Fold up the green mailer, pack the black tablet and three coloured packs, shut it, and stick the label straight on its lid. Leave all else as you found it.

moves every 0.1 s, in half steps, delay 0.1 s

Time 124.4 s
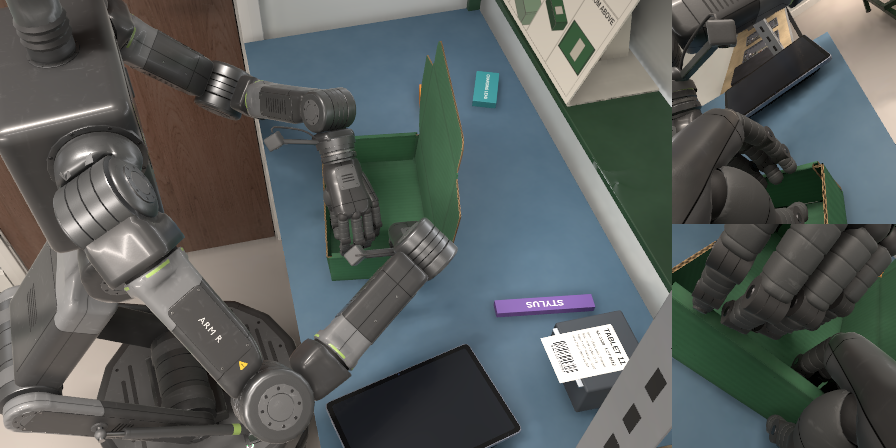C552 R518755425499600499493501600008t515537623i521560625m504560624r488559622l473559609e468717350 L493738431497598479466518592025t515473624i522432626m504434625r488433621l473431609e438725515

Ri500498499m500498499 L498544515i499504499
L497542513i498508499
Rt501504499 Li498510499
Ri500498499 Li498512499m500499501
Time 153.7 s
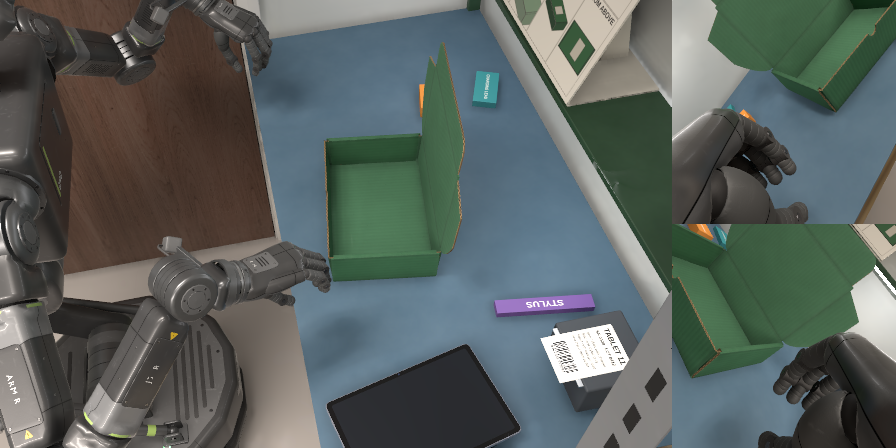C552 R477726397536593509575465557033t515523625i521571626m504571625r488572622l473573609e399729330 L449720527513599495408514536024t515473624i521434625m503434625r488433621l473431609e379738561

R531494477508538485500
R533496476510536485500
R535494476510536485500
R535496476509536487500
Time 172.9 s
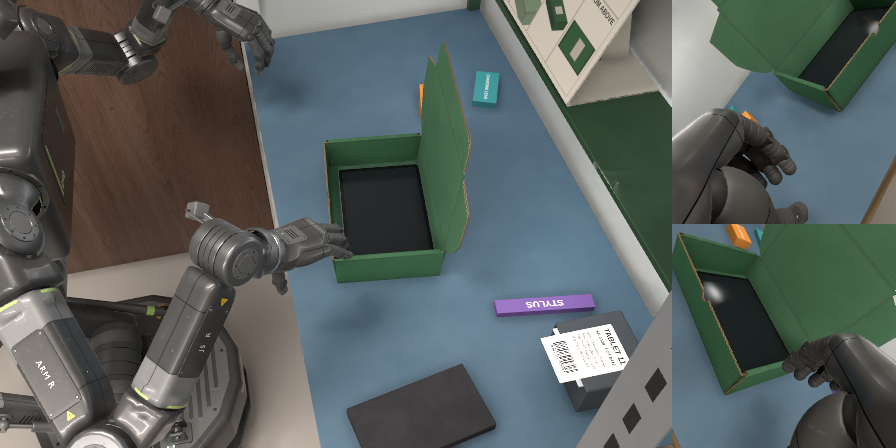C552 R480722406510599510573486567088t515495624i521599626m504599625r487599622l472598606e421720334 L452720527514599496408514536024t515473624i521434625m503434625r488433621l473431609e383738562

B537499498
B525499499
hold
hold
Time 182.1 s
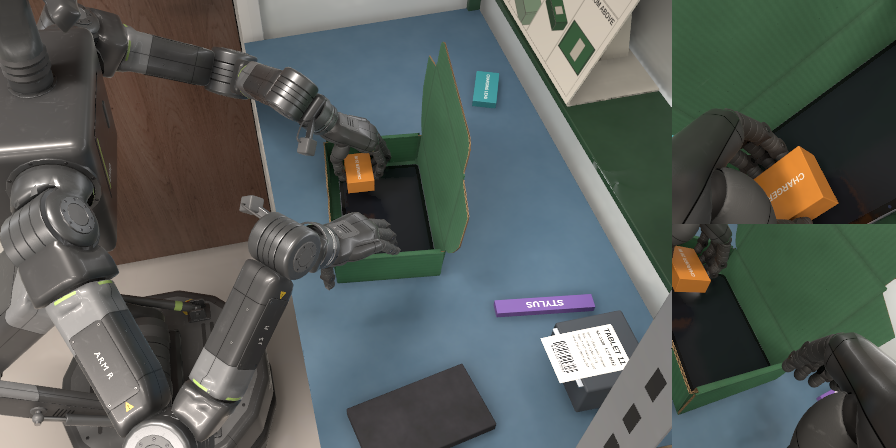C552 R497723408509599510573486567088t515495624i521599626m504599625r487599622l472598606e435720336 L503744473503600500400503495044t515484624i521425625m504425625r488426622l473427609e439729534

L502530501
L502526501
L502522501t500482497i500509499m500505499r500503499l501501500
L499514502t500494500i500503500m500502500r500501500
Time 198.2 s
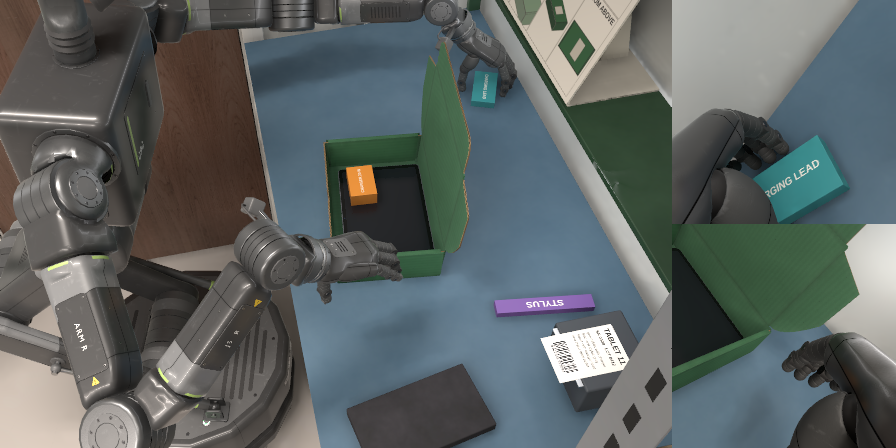C552 R497723399511599508586486549088t515495624i521599626m504599625r487599622l472598606e421720342 L572755544501600499402501522071t515497625i521410626m504411625r488410622l472409609e471709558

Lt500496500i500503500m500505500r500505500l500505500
Lt500496500i500503500m500505500r500505500l500504500
Lt500496500i500503500m500505500r500505500l500504500
Lt500495500i500504500m500505500r500505500l500504500
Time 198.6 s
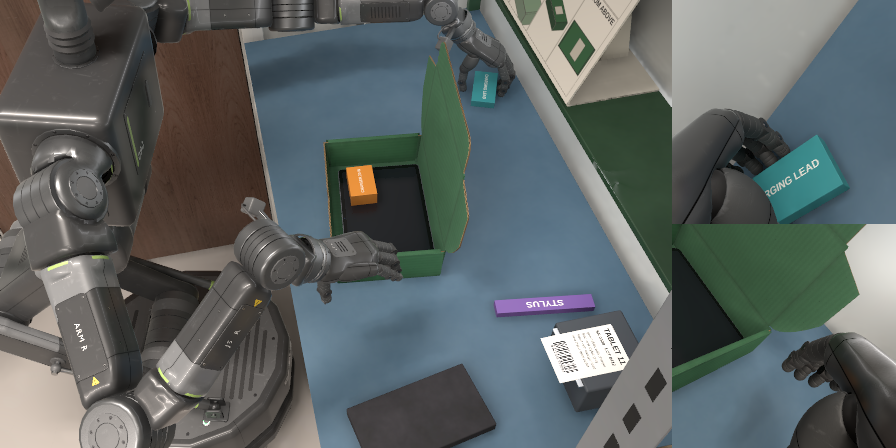C552 R497723399511599508586486549088t515495624i521599626m504599625r487599622l472598606e421720342 L572755544501600499402501522064t515495624i521414626m504417625r488417622l472416609e471709558

Lt500495500i500504500m500505500r500505500l500504500
Lt500495500i500504500m500505500r500505500l500504500
Lt500495500i500504500m500505500r500505500l500504500
Lt500495500i500505500m500505500r500505500l500504500
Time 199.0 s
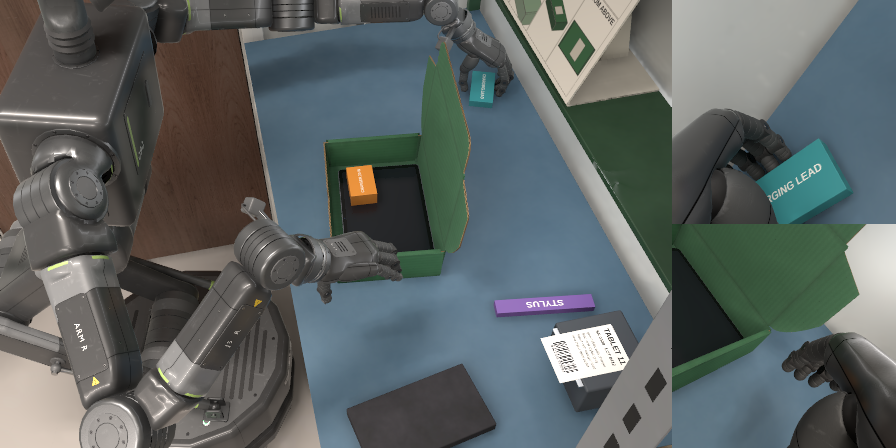C552 R497723399511599508586486549088t515495624i521599626m504599625r487599622l472598606e421720342 L572755544501600499402501522055t515492624i521419626m504423625r488423622l472421609e471709558

Lt500494500i500505500m500505500r500505500l500504500
Li500506500m500502500r500505500l500504500
Lt500499500i500506500m499500500r500505500l500504500
Li500506500r500499500l500505500
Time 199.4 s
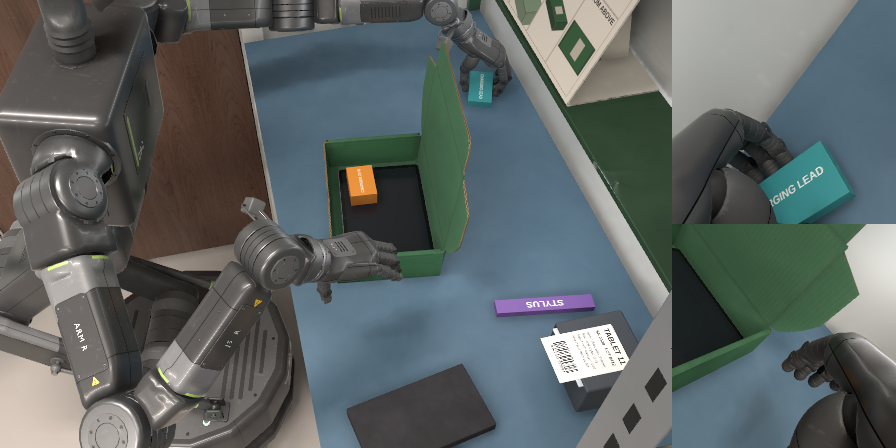C552 R497723399511599508586486549088t515495624i521599626m504599625r487599622l472598606e421720342 L572755544501600499402501522048t515490624i521425626m504427626r488428622l472426609e471709558

Lr500499500l500505500
L498500501t501487499i500505499m500504499r500502499l500503500
Lt501476497i500510497m501506498
Lt502468494i499514496m501508498r500504499
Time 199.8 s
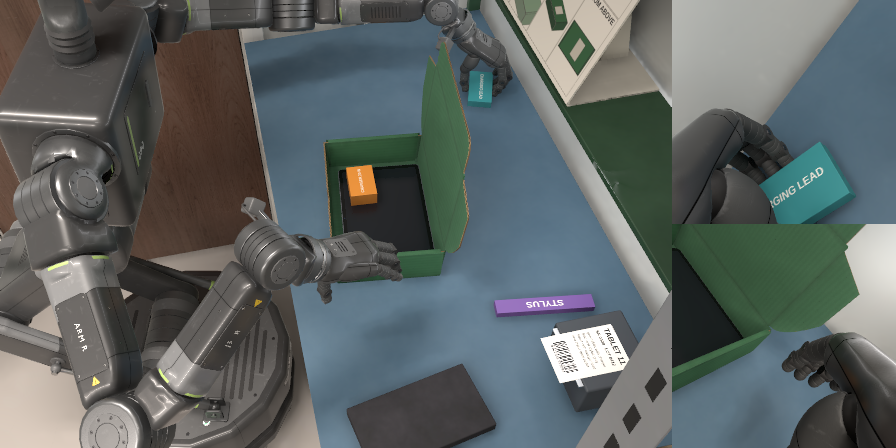C552 R497723399511599508586486549088t515495624i521599626m504599625r487599622l472598606e421720342 L572755544501600499402501522047t515490624i521428626m503428626r488429622l472432609e471709558

Lt502470494i499514496
Lt502469494i499516496m500509498l500502500
hold
L496486499
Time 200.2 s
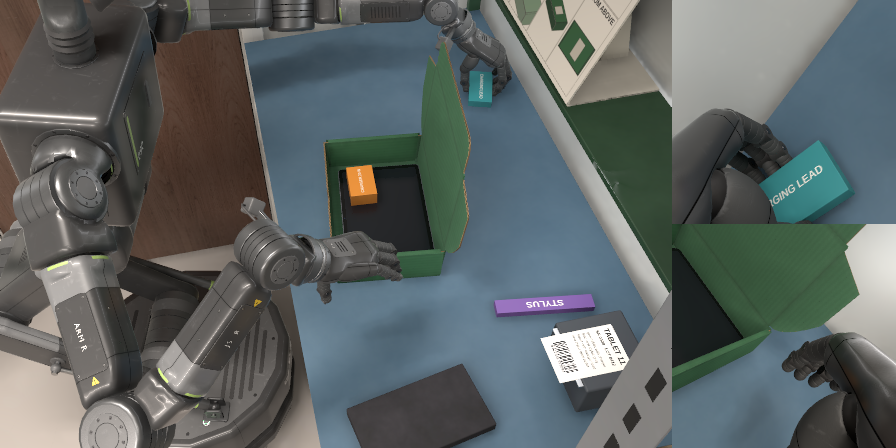C552 R497723399511599508586486549088t515495624i521599626m504599625r487599622l472598606e421720342 L572755544501600500402501522043t515487624i520429625m504429625r487429621l472433609e471709558

L489462497
L477440498e485484537
L466436497
L457440495
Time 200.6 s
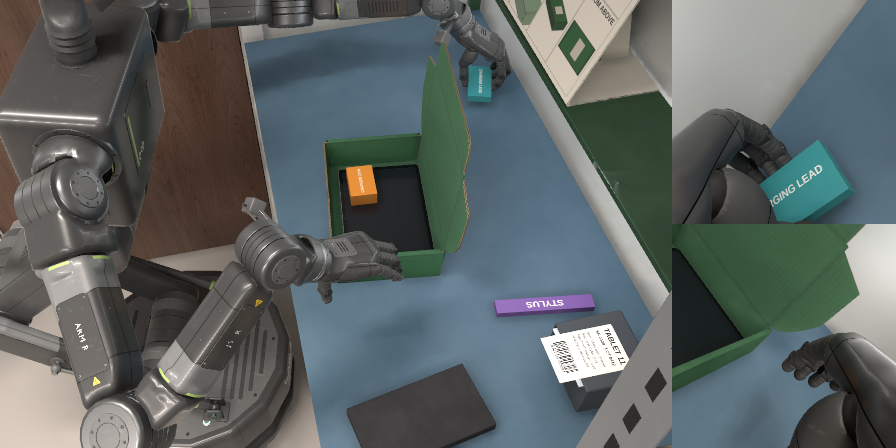C552 R497723400511599508586486549088t515495624i521599626m504599625r487599622l472598606e421720342 L570749543502600500402502522043t516487624i520428625m504429626r487429621l472434609e469708562

L454446492
L454446492
L454446490t500470494
L454444490
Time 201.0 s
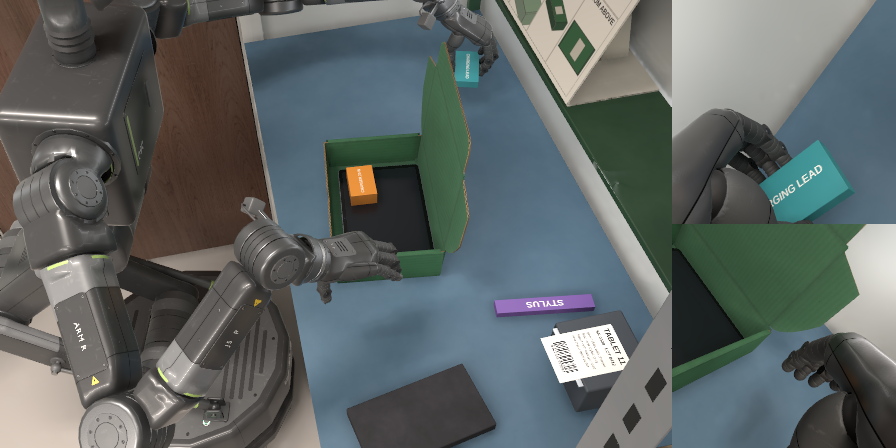C552 R497723400511599508586486549088t515495624i521599626m504599625r487599622l472598606e421720342 L562738542502600500402502522043t516487624i520428625m504429626r487429621l472434609e464706571

L454444490
L463456494
L481476497
hold
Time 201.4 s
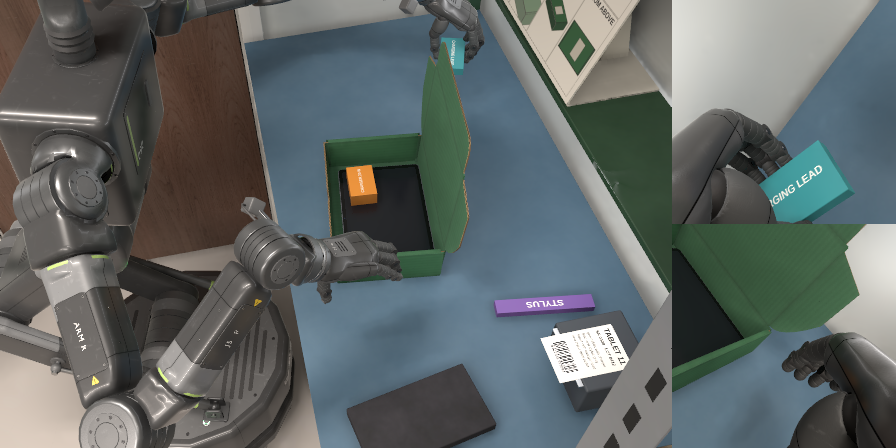C552 R497723400511599508586486549088t515495624i521599626m504599625r487599622l472598606e421720342 L553728540502600500402502522043t515487624i520428625m504429626r487429621l472434609e460704577

hold
hold
hold
B495495502
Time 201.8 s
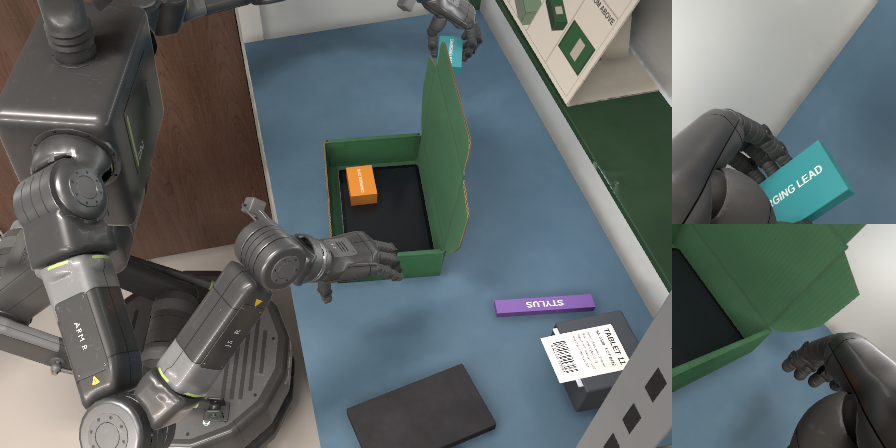C552 R497723400511599508586486549088t515495624i521599626m504599625r487599622l472598606e421720343 L553728540502600499402502522043t515487624i520428625m504429626r487429621l472434609e460704577

B487485506
B478474510
B471465514
B465459517
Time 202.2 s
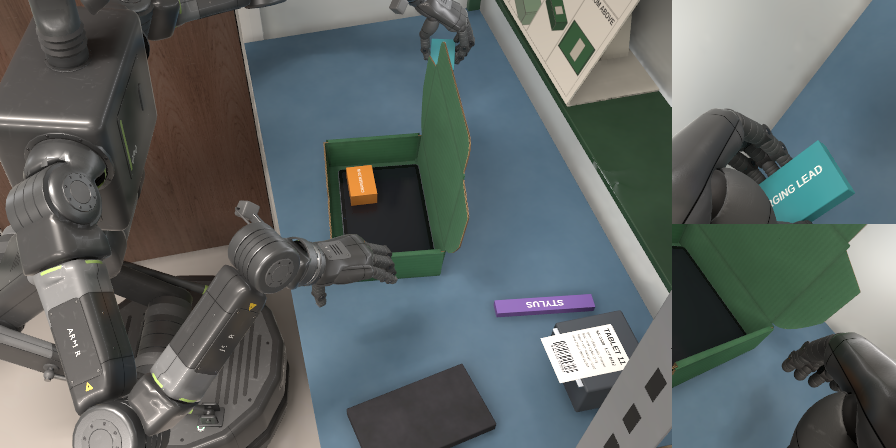C552 R494723397511599507585487551088t515495624i521599626m504599625r487599622l472598606e417720337 L547728538501600499402501520043t515487624i520428625m504429626r487429621l472434609e452704573

B461454519
B460453520
B461454519
B463457518
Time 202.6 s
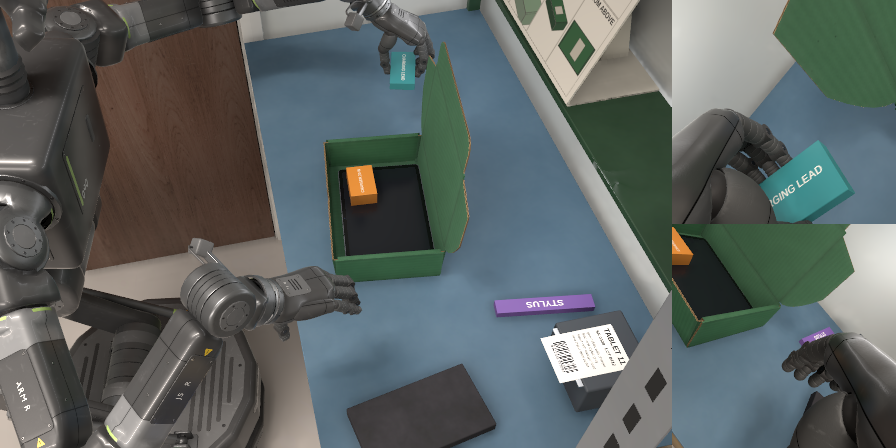C552 R480723383511599508582486555088t515495624i521599626m504599625r487599622l472598606e408720321 L525727527502600500401502515043t515487624i520428625m504429626r487429621l472434609e430704557

B468462516
Lt499470494i500516496 B475471512
B483480508
B492491504
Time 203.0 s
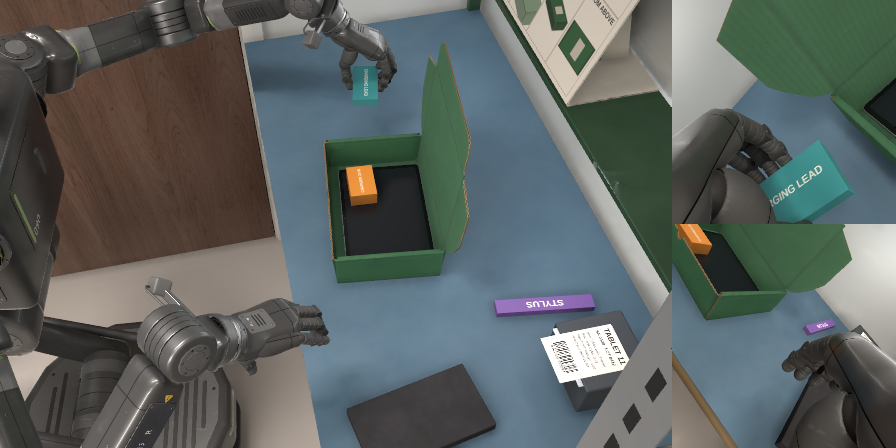C552 R469723371511599509580486559088t515495624i521599626m504599625r487599622l472598606e400720306 L507727517502600500401502510043t515487624i520429625m504429626r487429621l472434609e411704543

hold
hold
L501500502
hold
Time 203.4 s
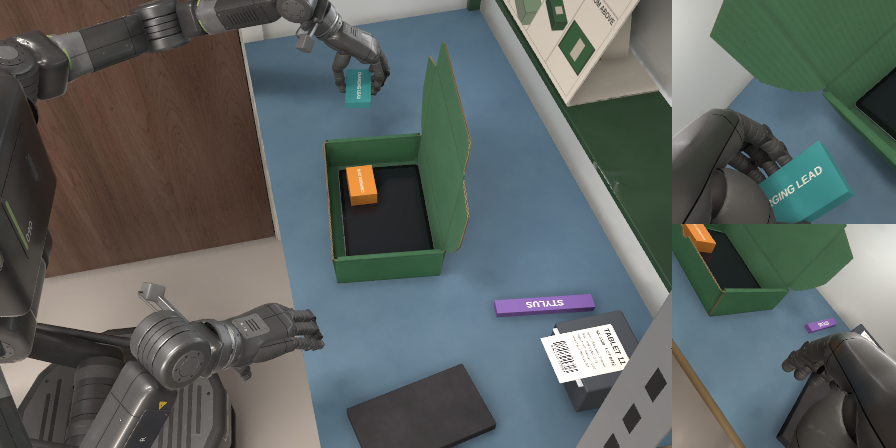C552 R468723371510599509579486560088t515495624i521599626m504599625r487599622l472598606e400720304 L505728517502600499400502509043t514487624i521429625m504429626r487429622l472434609e408704541

hold
hold
hold
hold
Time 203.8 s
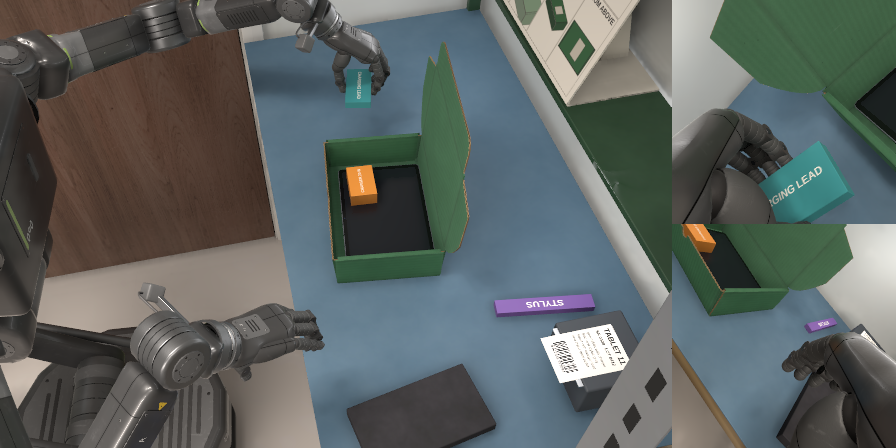C552 R468723370510599509579486560088t515495624i521599626m504599625r487599622l472598606e399720304 L505727516502600500400502509043t514487624i521429625m504429626r487429622l472434609e408704541

hold
hold
L497496453500496500500
L497496405500494500500t501470494i500516496m500509497
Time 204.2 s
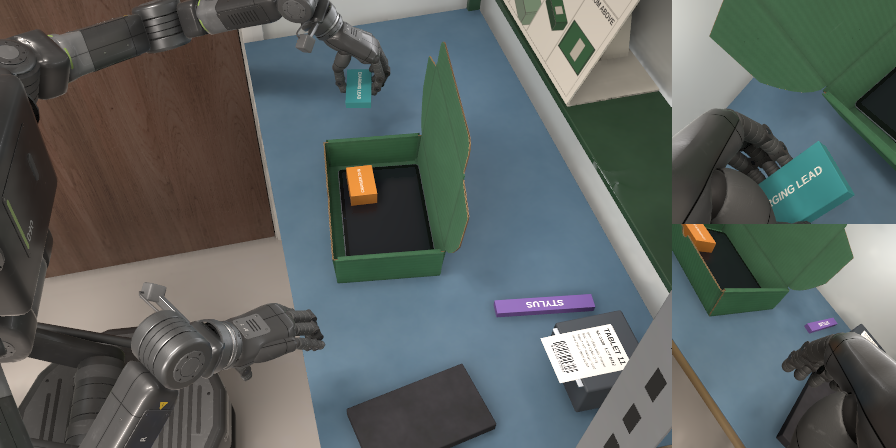C552 R468723370510599509579486560088t515495624i521599626m504599625r487599622l472598606e399720304 L505728516502600500400502509043t514487624i521429625m504429626r487429622l472434609e408704541

L495496375500494500500
L494496379500492500500
L494498381500492500500
L495498383500492500500
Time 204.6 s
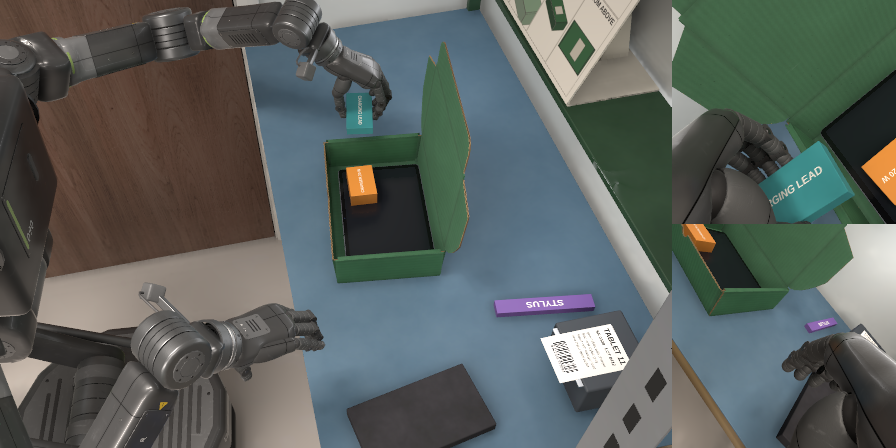C552 R468723370510599509579486560088t515495624i521599626m504599625r487599622l472598606e399720304 L505727496502600500400502505043t514487624i521429625m503429626r487429622l472434609e414706535

L497498385500494500500e546500440
L497496383500494500500e546496433
L499496384500492500500e546496427
L498500387500492500500
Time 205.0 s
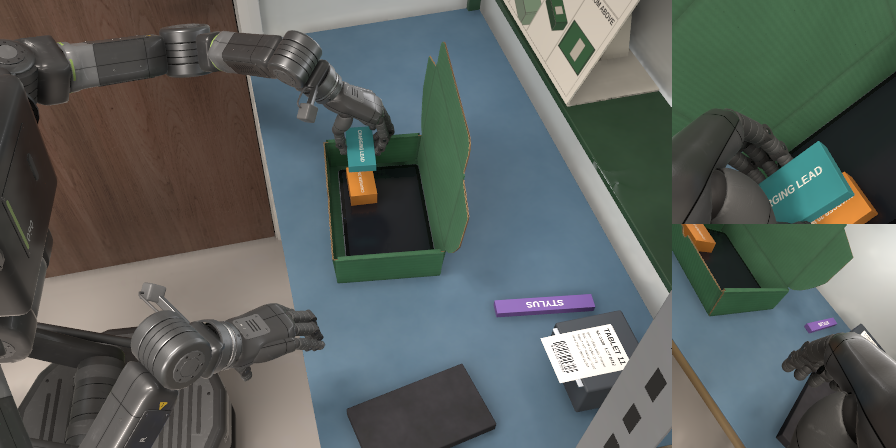C552 R468723370510599509579486560088t515495624i521599626m504599625r487599622l472598606e399720304 L504727472501600500400501500043t514487624i521429625m503429626r487429622l472434609e423707523

L499510390500494500500
L499524397500496500500
L500560432
L500584469t502470494
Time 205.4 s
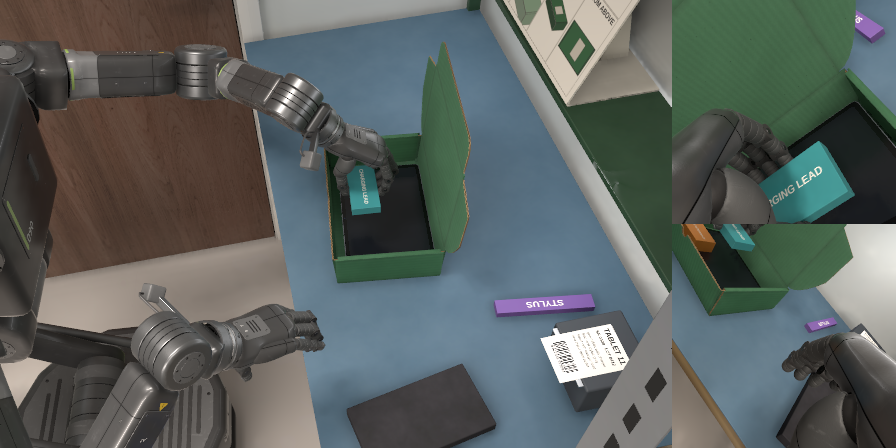C552 R468723370510599509579486560088t515495624i521599626m504599625r487599622l472598606e399720304 L505730449501600500400501495043t514487624i521429625m503429626r487429622l472434609e431708507

L498564494
L496526501
hold
hold
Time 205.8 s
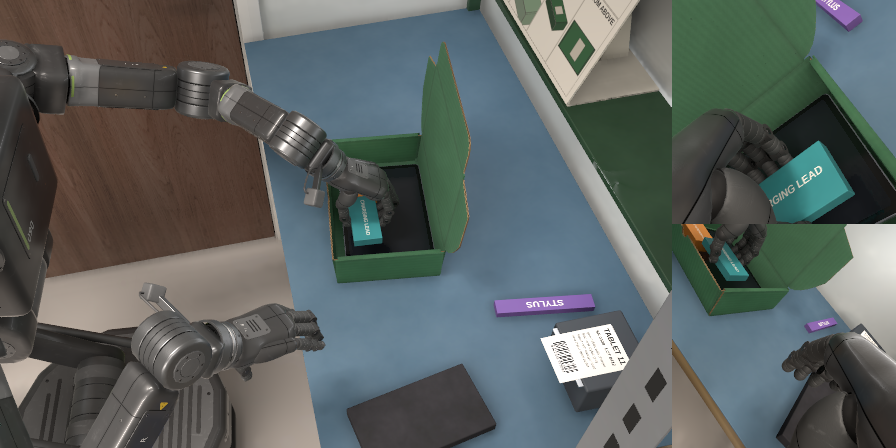C552 R468723370510599509579486560088t515495624i521599626m504599625r487599622l472598606e400720304 L505742445501600500400501495043t515487624i521429625m503429626r487429622l472434609e430714504

hold
hold
hold
L497496505
L497496505
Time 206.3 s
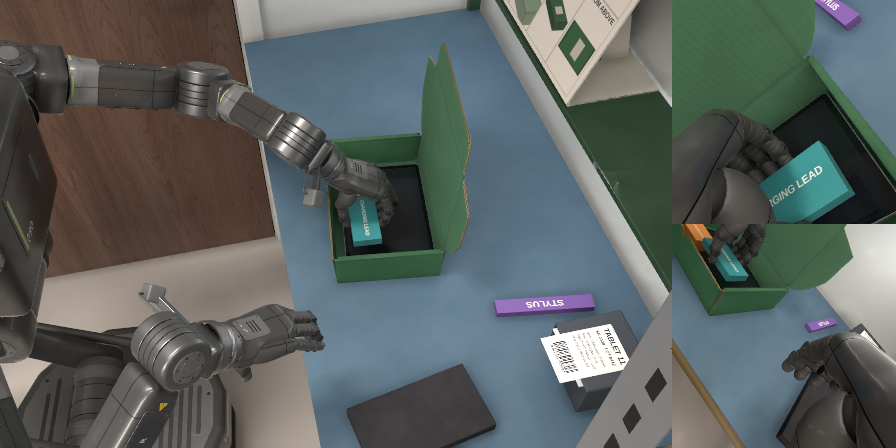C552 R468723370510599509579486560088t515495624i521599626m504599625r487599622l472598606e399720304 L505742445501600500400501495043t515487624i521429625m503429626r487429622l472434609e430714504

hold
hold
L499516498
L503534495e498510494
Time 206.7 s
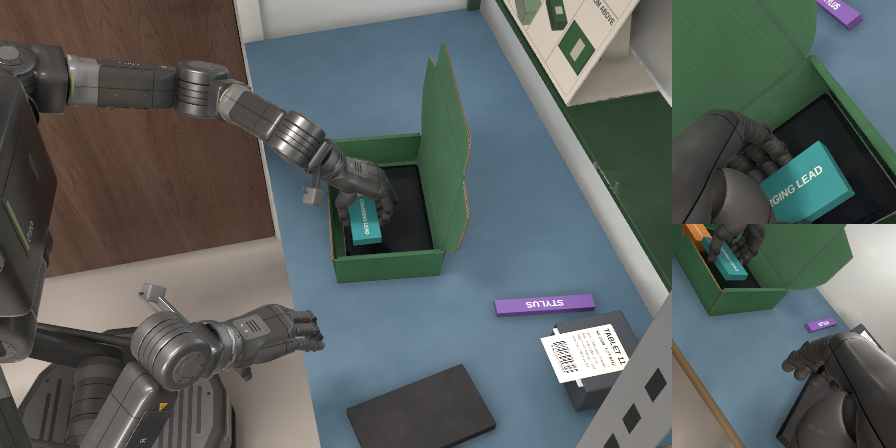C552 R468723370510599509579486560088t515495624i521599626m504599625r487599622l472598606e399720304 L505742445501600500400501495043t515487624i521429625m503429626r487429622l472434609e430714504

L500538494e496512495
L499530496e496510495
L497526497
L499524496499500498500t501477496i500512497m501507497r501503500
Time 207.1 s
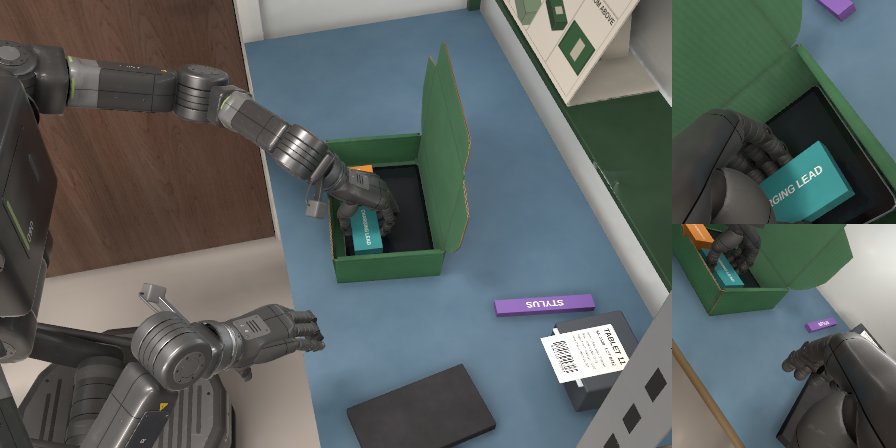C552 R468723370510599509579486559088t515495624i521599626m504599625r487599622l472598606e399720304 L505749444501600500400501495043t515487624i521429625m503429626r487429622l472434609e429716503

L499514498t500492499i500504499m500502499r500501500
Lt500501500i500499500m500499500r500499500l500499500
Lt500501500i500499500r500499500l500498500
Lt500501500i500498500m500498500r500498500l500497500
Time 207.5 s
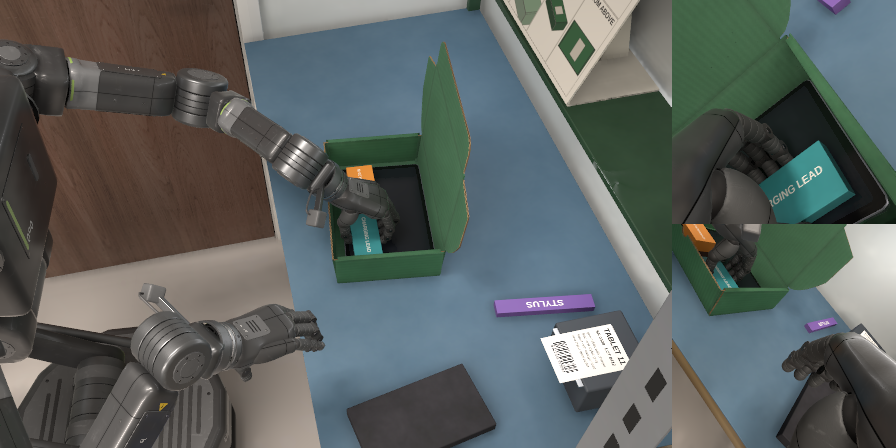C552 R468723370510599509579486560088t515495624i521599626m504599625r487599622l472598606e399720304 L505752443502600500400502495047t515490624i521427625m503428625r487428622l472433609e428718503

Lt500501500i500498500m500498500r500497500l500497500
Lt500504500i500493500m500493500r500493500l500493500
Lt500507500i500488500m500488500r500487500l500483500
Lt500504500i500490500l501485500
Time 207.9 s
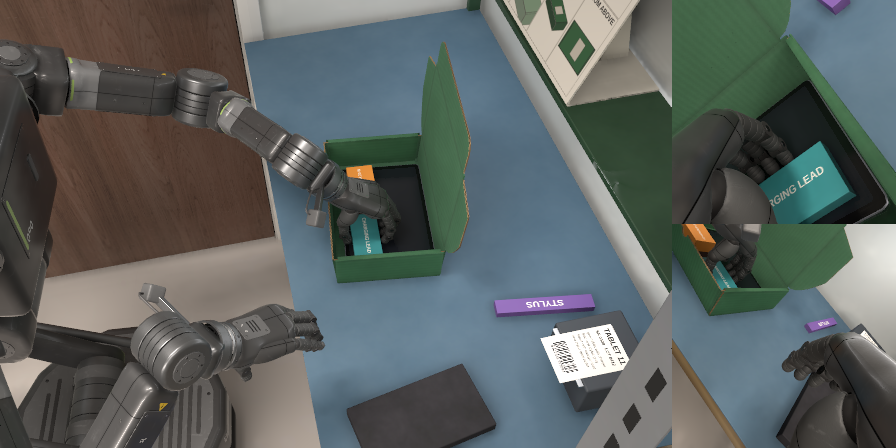C552 R468723370510599509579486560088t515495624i521599626m504599625r487599622l472598606e399720304 L505752443502600500400502495055t515492624i521422626m503422626r487422622l472427610e428718503

Lt500499500
L498490501m501498500l500496500
L499454502l499497500
L496410501
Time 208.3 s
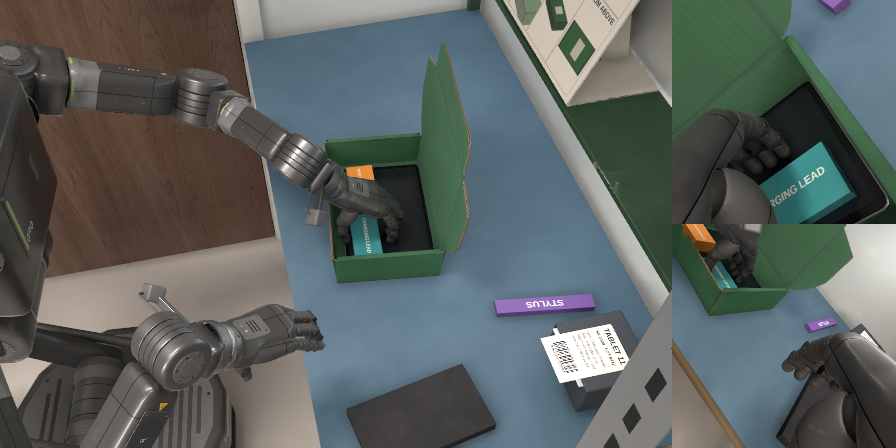C552 R468723370510599509579486560088t515495624i521599626m504599625r487599622l472598606e399720304 L505751443502600500400502495064t515493624i521414626m504414625r487414622l473412610e428718503

L492384502t500499500
L482384503l500499499e520446505
L457414524500506500500
L433444552499512498500l500498499
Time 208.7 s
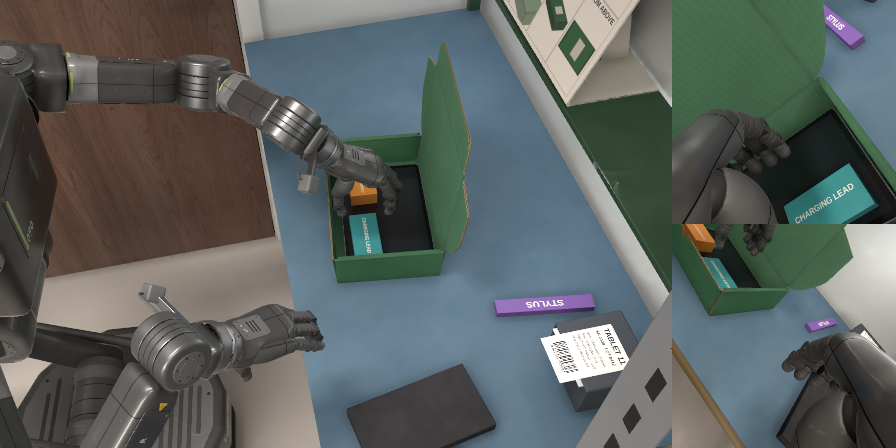C552 R468723370510599509579486560088t515495624i521599626m504599625r487599622l472598606e399720304 L503730443502600500400502495063t515492624i521414626m504414625r487414622l472412610e432709503

L421472576499520496500
L421484588498524494500l499497499
L420490593498526494500
L420492593499528496500
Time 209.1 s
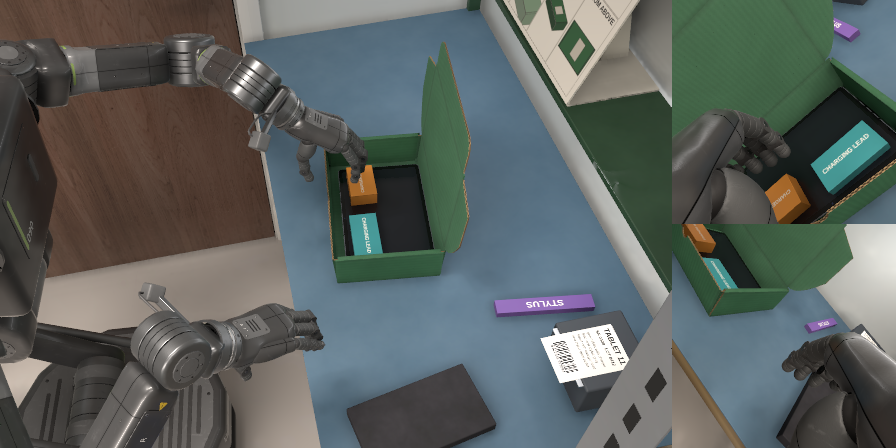C552 R468723370510599509579486560088t515495624i521599626m504599625r487599622l472598606e400720304 L488724458506600499401506509063t515492624i521414626m504414625r487414622l473414610e424710521

L422492594499528496500e403492608
L424490593499528496500e392482604
L422490594499526496500
L422492592498526494500
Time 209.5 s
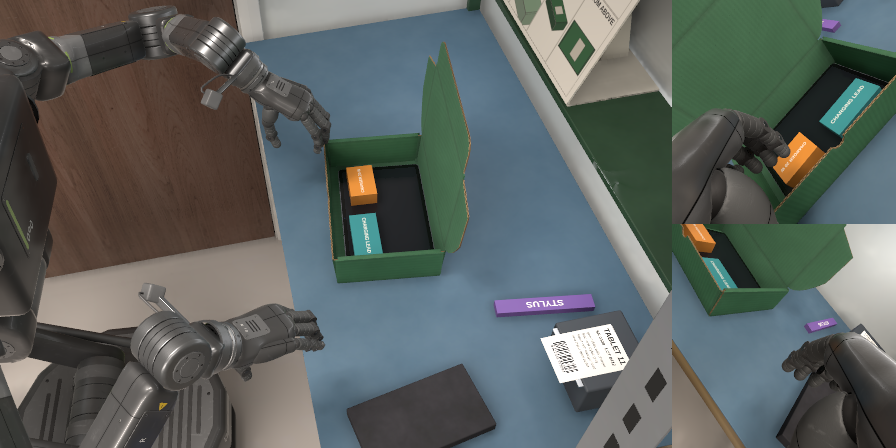C552 R468723370510599509579486560088t515495624i521599626m504599625r487599622l472598606e399720304 L472722476509600497404510528063t515492624i521414626m504414625r487414622l473414610e405709542

L424492592498528494500
L429490588499526496500
L454492558499516498500
L481496522
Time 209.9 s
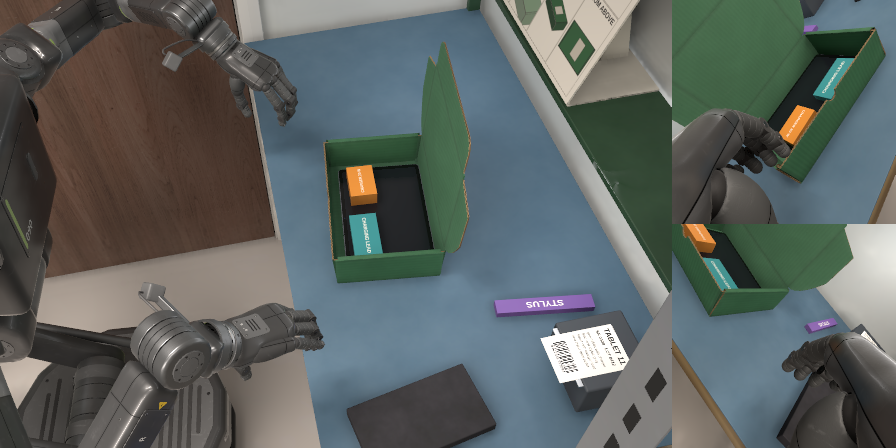C552 R468723370510599509579486560088t515495624i521599626m504599625r487599622l472598606e399720304 L458720494512599495411513544063t515492624i521414626m504414625r487414622l473414610e378700558

L498500501498502501500
hold
hold
hold
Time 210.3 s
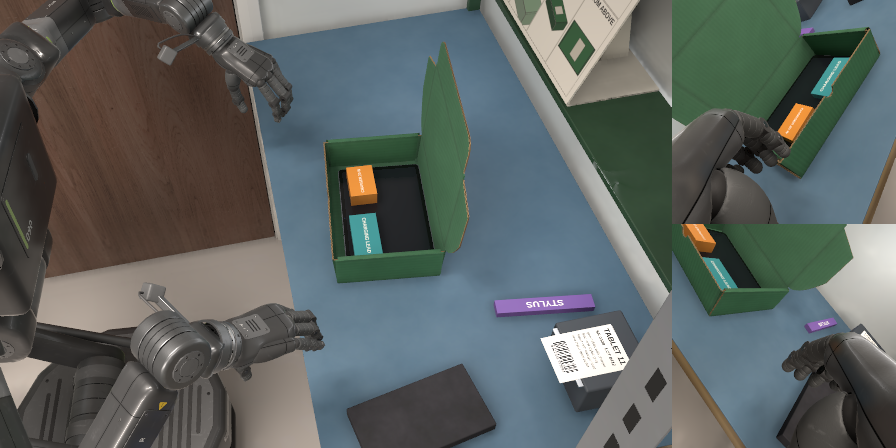C552 R468723370510599509579486560088t515495624i521599626m504599625r487599622l472598606e399720304 L457720495512599494412514545063t515492624i521414626m504414625r487414622l473414610e373697560

L498498501
hold
hold
L499500498
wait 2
L498498499
hold
B501497503
B502489511
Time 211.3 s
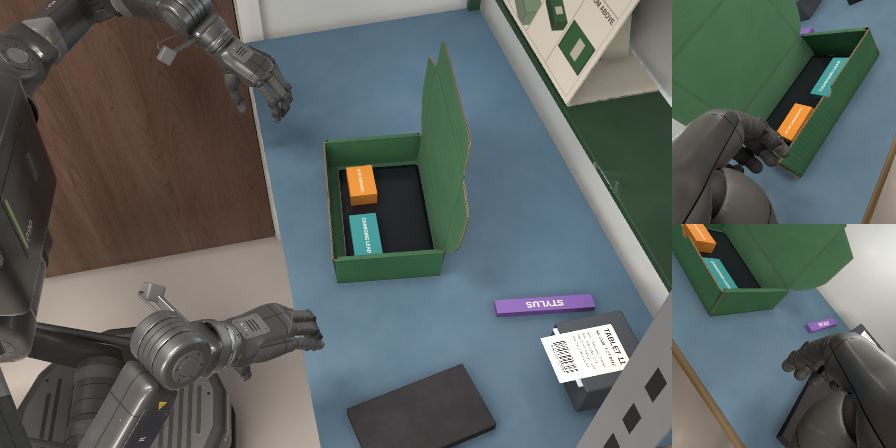C552 R468723370510599509579486560088t515495624i521599626m504599625r487599622l472598606e399720304 L457720495512599494412514545063t515492624i521414626m504414625r487414622l473414610e373697560

B505478524
B508467537
B511457547
B514448556
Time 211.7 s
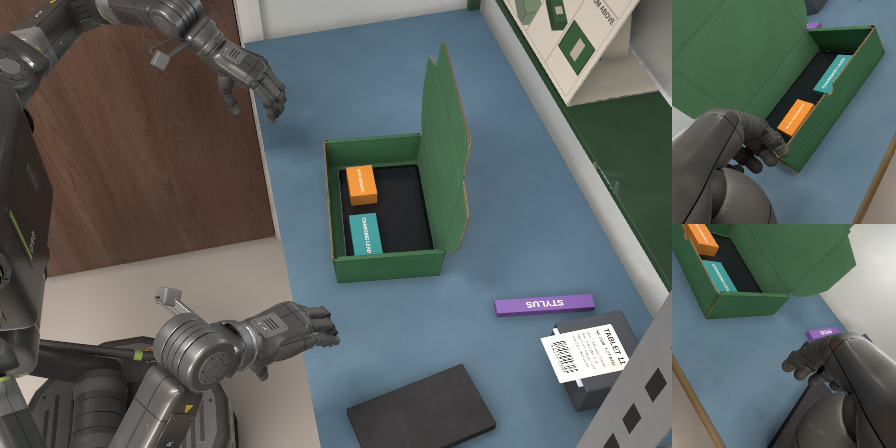C552 R475723370510599510574486566088t515495624i521599626m504599625r487599622l472598606e409720299 L454720493513599494408514538063t515492624i521414626m504414625r487414622l473414610e367697553

B516442563
B517438568
B517437569
B517437569
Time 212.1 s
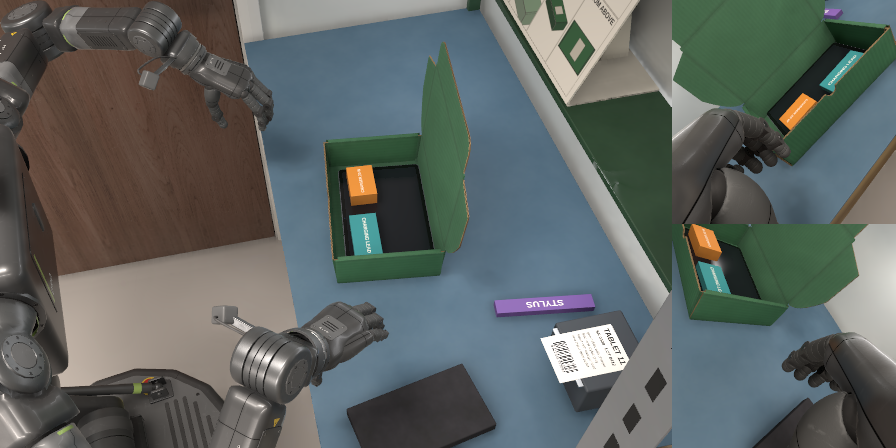C552 R493723370508599511560486579088t515495624i521599626m504599625r487599622l472598606e441720289 L449720487514599497403514519063t515492624i521414626m504414625r487414622l473414610e352697530

B517440566
B515446560
B513453552
B510461543
